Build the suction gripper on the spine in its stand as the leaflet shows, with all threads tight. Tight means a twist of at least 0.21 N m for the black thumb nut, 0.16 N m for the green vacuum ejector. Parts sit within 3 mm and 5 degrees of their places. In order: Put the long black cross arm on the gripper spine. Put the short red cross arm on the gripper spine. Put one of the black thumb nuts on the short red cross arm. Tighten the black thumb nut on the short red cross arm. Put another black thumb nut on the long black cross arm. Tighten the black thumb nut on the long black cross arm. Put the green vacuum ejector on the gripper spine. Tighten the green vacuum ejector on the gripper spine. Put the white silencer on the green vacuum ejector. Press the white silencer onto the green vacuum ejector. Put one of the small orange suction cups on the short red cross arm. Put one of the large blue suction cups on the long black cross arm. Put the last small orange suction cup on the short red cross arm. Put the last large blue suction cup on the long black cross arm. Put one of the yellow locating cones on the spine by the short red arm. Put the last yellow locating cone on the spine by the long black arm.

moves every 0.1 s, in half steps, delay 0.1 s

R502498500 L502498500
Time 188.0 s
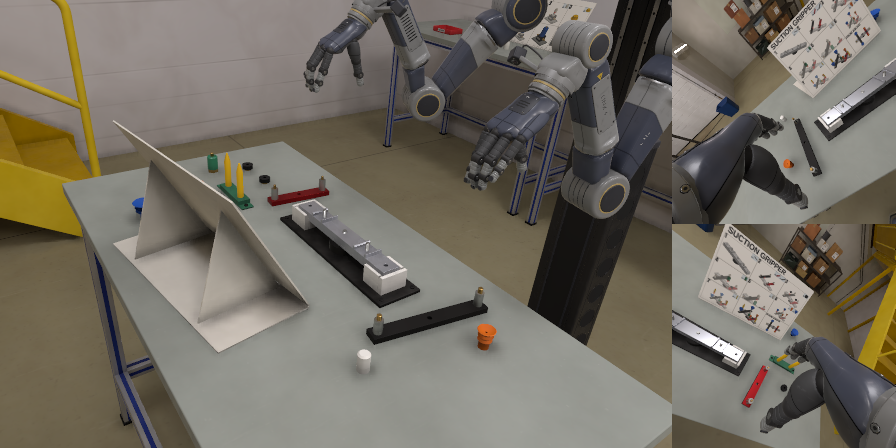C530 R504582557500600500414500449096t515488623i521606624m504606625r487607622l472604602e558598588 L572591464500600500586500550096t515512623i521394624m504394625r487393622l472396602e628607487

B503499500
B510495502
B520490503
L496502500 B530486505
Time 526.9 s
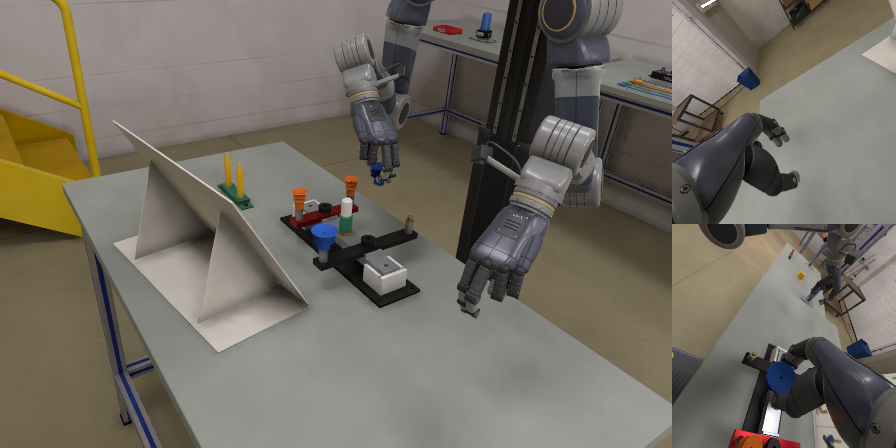C530 R529611502500600501543501410032t516522624i524571625m506567625r490543555l478542550e536604583 L558615408500600500568500574047t515484624i523422625m507422625r490460566l478461560e615602481

R563524470e494498500
R536526485498498500500
R516516496i498484496
R504506500t502521495i498488497m500492497
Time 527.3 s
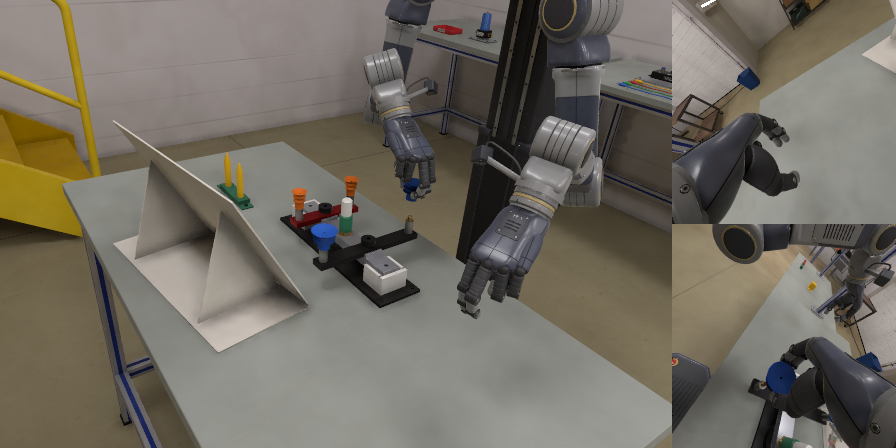C530 R543616495500600501549501413032t515522624i524571625m506567625r490543555l478542550e534603582 L558615408500600500568500574047t515484624i523422625m507422625r490460566l478461560e615602481

R500500502t502520495
Ri499488497m500493497
hold
hold
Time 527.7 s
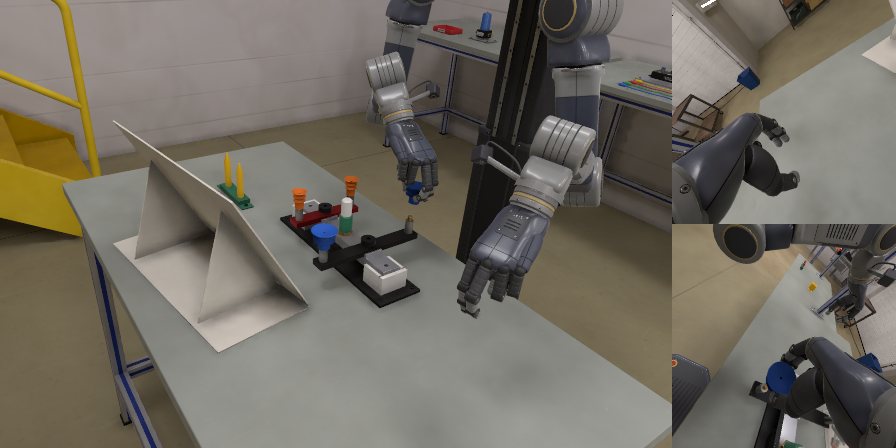C530 R544617495500600501549500413032t515522624i524571625m506568625r490543555l478542550e535603583 L557615408500600500568500574047t515484624i523422625m507422625r490460566l478461560e615602481

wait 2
R498500502
hold
R498500504
hold
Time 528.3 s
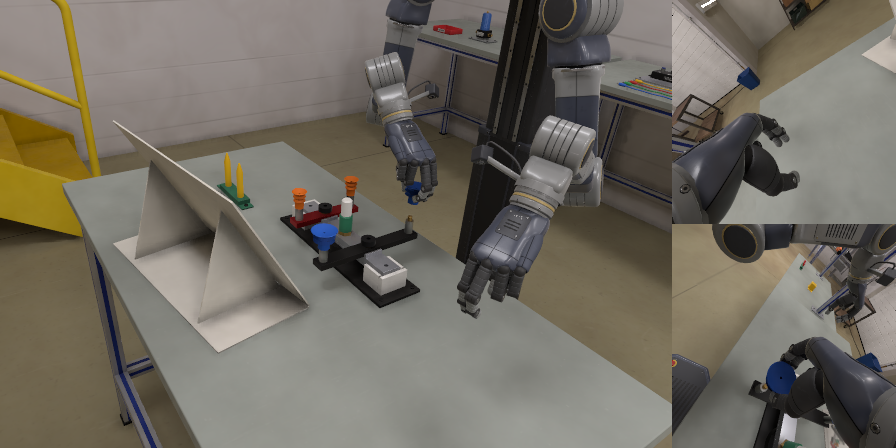C530 R543617495500600500549500413032t515522624i524571625m506568625r490543555l478542550e535603583 L558615408500600500568500574047t515484624i523422625m507422625r490460566l478461560e615602481

hold
R502498502
R500506502504498498500
R494520500512498492500
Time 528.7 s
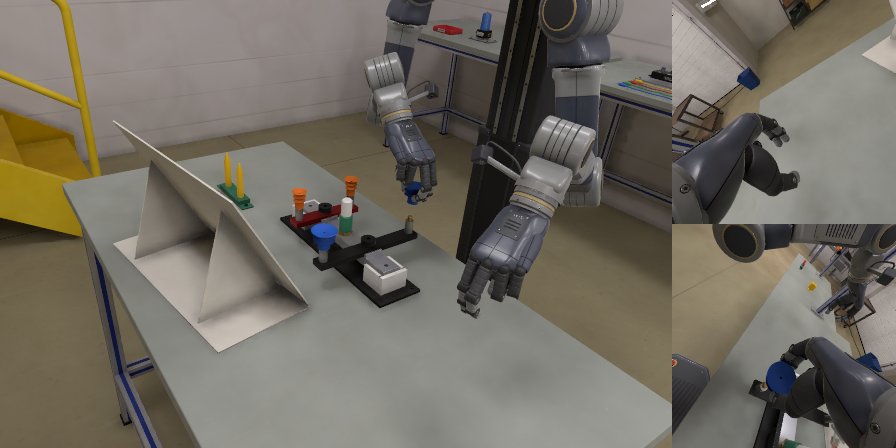C530 R543617495500600501549500413032t515522624i524571625m506568625r490543555l478542550e535603582 L558615408500600500568500574047t515484624i523422625m507422625r490460566l478461560e615602481

R492528498514500492500
R494528500510502494500
R498524502506500496500
R500518502
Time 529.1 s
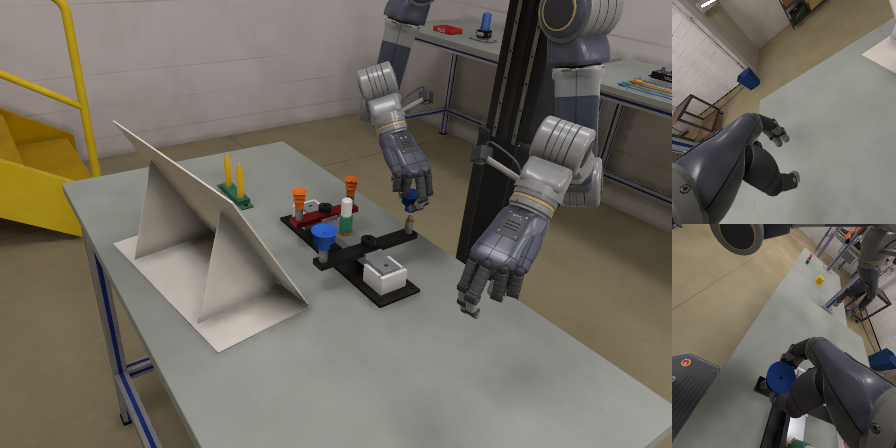C530 R542623495505599510550506413032t515522624i524571625m506568625r490543555l478542550e531603581 L557615408500600500568500574047t515484624i523422625m507422625r490460566l478461560e615602481

R502510502
hold
Rt502523494i498487497m500491498
R500502502t502526493i498485496m500490497
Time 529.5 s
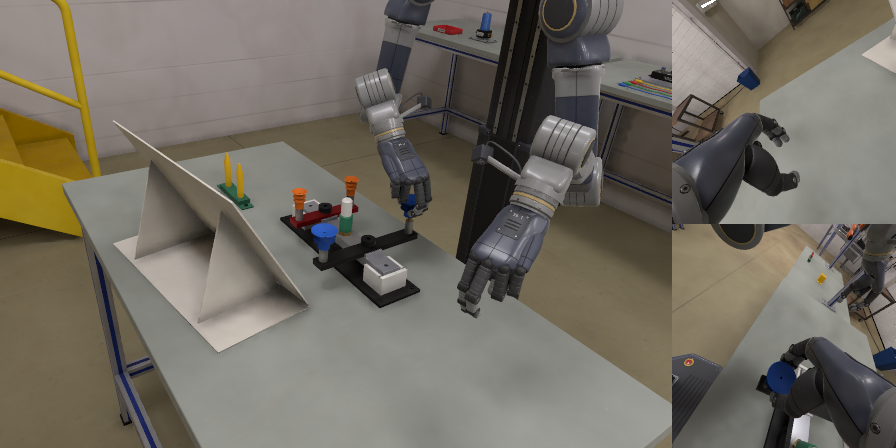C530 R542625495506599510550506414032t515522624i524571625m506567624r490543555l478542550e532603581 L558615408500600500568500574047t515484624i523422625m507422625r490460566l478461560e615602481

Rt503529491i498484495m500488496
R502500504
R502494504i498484496m500489496
R504494502
